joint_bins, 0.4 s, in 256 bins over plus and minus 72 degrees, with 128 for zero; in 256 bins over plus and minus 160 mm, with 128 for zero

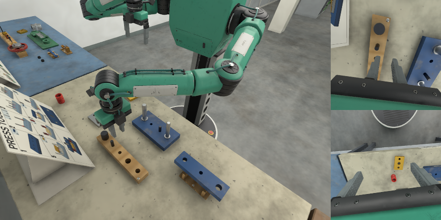R joints 81 42 -57 133 -76 114 -88, 390 -168 269, 0 0 -100, 0 100 0, 110. L joints 81 12 -78 55 77 -93 -54, 753 78 102, -1 0 -100, -100 10 1, 26. Torso joints 680. Camera 997 453 631, -59 -41 -70, -61 79 6

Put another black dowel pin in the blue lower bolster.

128 128 128 128 128 128 128 255 125 118 127 108 125 135 118 61 128
